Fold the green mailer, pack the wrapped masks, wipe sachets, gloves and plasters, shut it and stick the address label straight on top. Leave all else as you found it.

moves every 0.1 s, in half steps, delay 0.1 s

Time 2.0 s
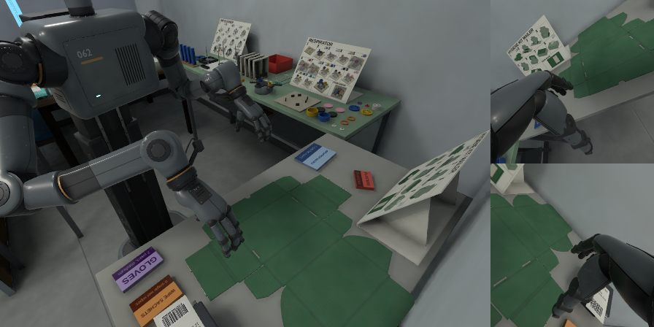C538 R482619343500600499581500441096t517487622i529606624m506607625r482607621e375594348 L501623449499600499420500559096t517513622i529394623m506393625r482393621e425608525

hold
B500500498
B500500493
B500500485
B500500476
R497500498 B500500469
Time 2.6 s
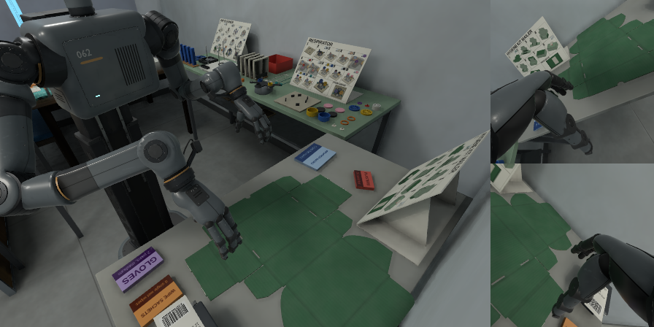C538 R480619342500600499579500439096t517487622i529606624m506607625r482607621e373594348 L501623447499600499421500561096t517513622i529394623m506393625r482393621e426608524

L500500497 B500500463
B500500457
B500500451
B500500445
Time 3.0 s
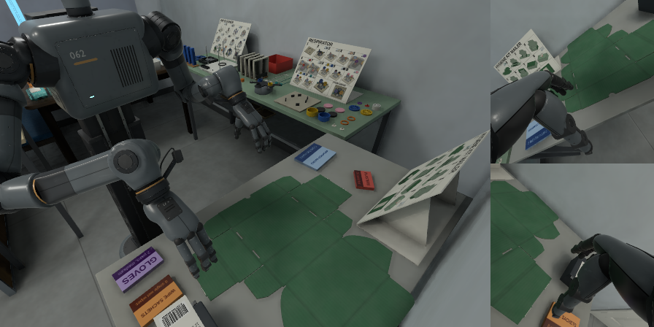C538 R466619331500600499572500431096t517487622i529606624m506607625r482607621e361594349 L500623433499600499428500569096t517513622i529394623m506393625r482393621e434608518

R498500499 B500500440
L498498499 B500500435
B500500430
L498500499 B500500425
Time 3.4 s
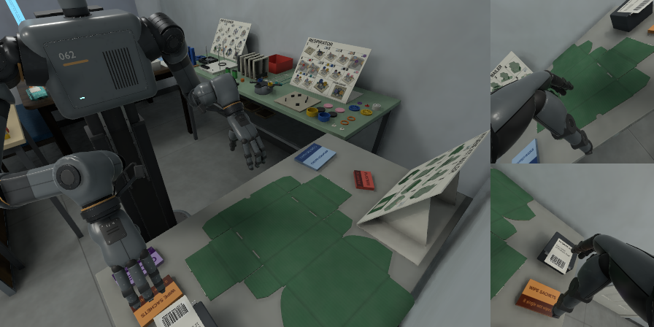C538 R443619318499600499559500419096t517487622i529606624m506607625r482607621e342594354 L494623413499600499441500581096t517513622i529394623m506393625r482393621e444608508

B500500422
B500500420
B500500418
B500500416
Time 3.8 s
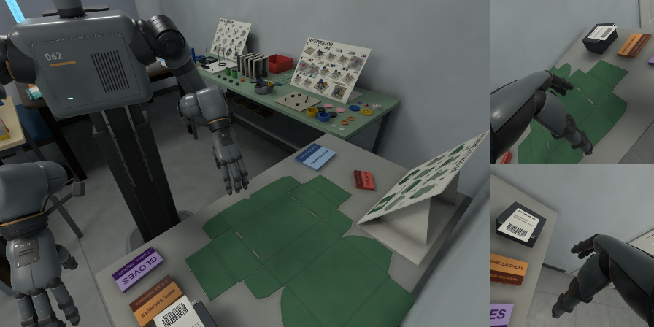C538 R410619307499600499539500408096t517487622i529606624m506607625r482607621e320594366 L481623388499600500461500592096t517513622i529394623m506393625r482393621e454608492

R497500500 B500500415
B500500414
B500500414
B500500416
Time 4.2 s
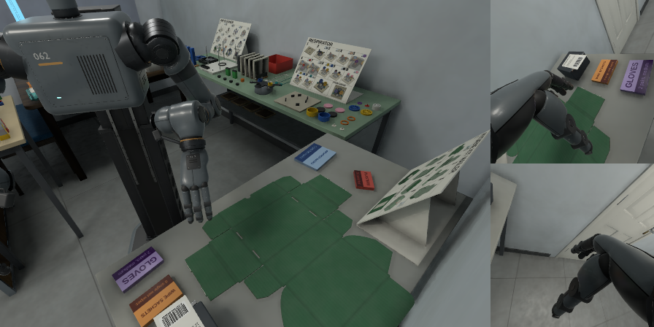C538 R372619305499600500515500401096t517487622i529606624m506607625r482607621e300594384 L461623365499600500485500599096t517513622i529394623m506393625r482393621e461608472

B500500418
B500500421
B500500424
B500500427
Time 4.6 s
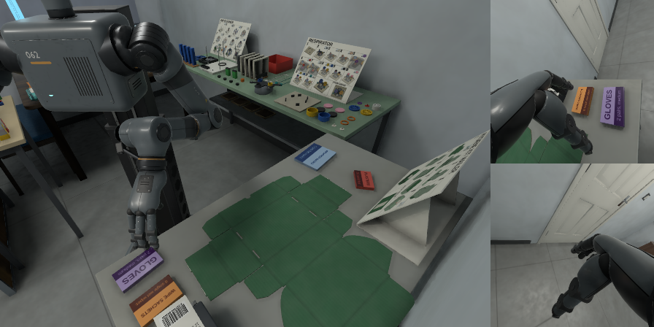C538 R335619311499600500490500400096t517487622i529606624m506607625r482607621e285594406 L436623348499600500510500599096t517513622i529394623m506393625r482393621e463608452

B500500432
R503498500 B500500437
B500500442
B500500447
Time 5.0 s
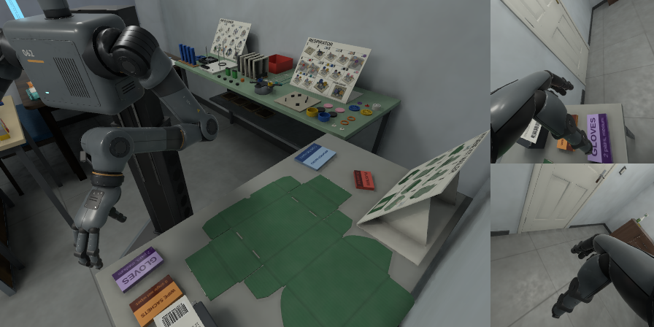C538 R307619324499600500470500405096t517487622i529606624m506607625r482607621e277594427 L413623339499600500530500595096t517513622i529394623m506393625r482393621e461608435

B500500453
L502500501 B500500460
B500500467
R501500498 B500500474
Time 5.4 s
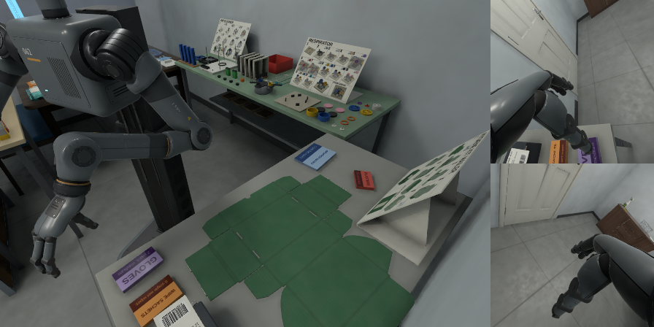C538 R288619336499600500456500410096t517487622i529606624m506607625r482607621e274594442 L396623335499600500544500590096t517513622i529394623m506393625r482393621e457608424

L503500500 B500500481
R503500500 B500500489
R503500500 B499500496
B493500499
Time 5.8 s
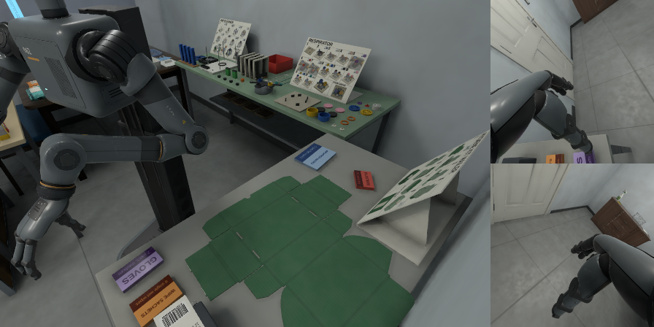C538 R281619342499600500451500413096t517487622i529606624m506607625r482607621e273594448 L389623335499600500549500587096t517513622i529394623m506393625r482393621e455608419

B480500500
B466500500
B455500500
B446500499
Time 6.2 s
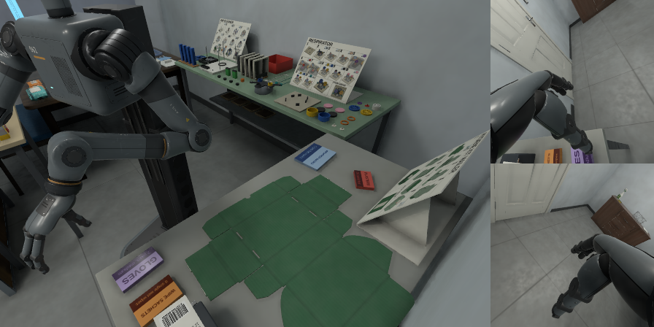C538 R284620345499600501451500413096t517487622i529606623m506607625r482607621e277594455 L391624338500600501550499587096t517513622i529394623m506393625r482393621e459608426

B440500499
B439500499
B441500499
B447500499
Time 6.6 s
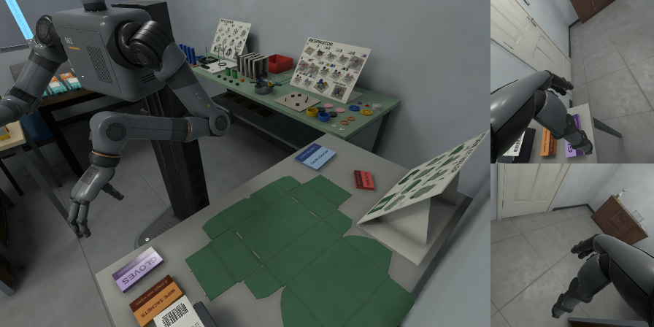C538 R298619370499600500451500413096t517487622i529606623m506607625r482607621e290594477 L405623363499600500550500587096t517513622i529394623m506393625r482393621e471608447

B456500499
B468500499
B482500500
B494500502
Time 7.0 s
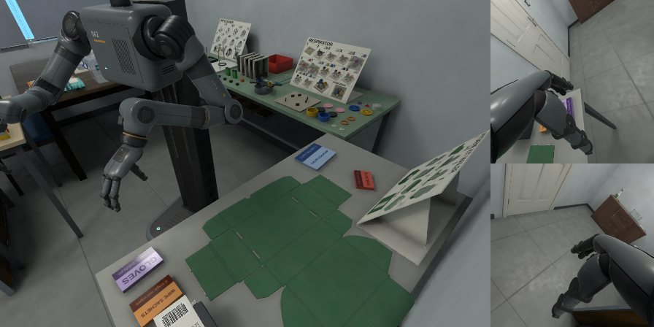C538 R307619388499600500450499413096t517487622i529606623m506607625r482607621e299595494 L414623381499600500550501587096t517513622i529394623m506393625r482393621e481608464

B500500507
B501500515
B501500525
R504496501 L505498503 B500500533
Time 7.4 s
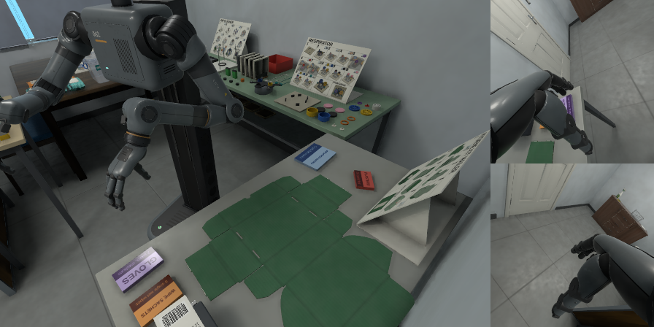C538 R309620388499600500451500413096t517487622i529606623m506607625r482607621e300595494 L416623381499600501549500587096t517513622i529394623m506393625r482393621e482608467

B500500541
L503500500 B500500548
R501502498 B500500554
B500500559
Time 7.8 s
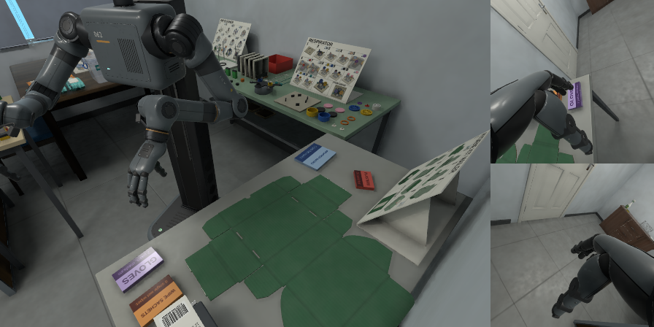C538 R322619378499600500461500408096t517487622i529606623m506607625r482607621e302594481 L429623383499600500540500592096t517513622i529394623m506393625r482393621e486608476

Le490504503 B500500565
R502498501 B500500571
L502500501 B500500575
B500500579
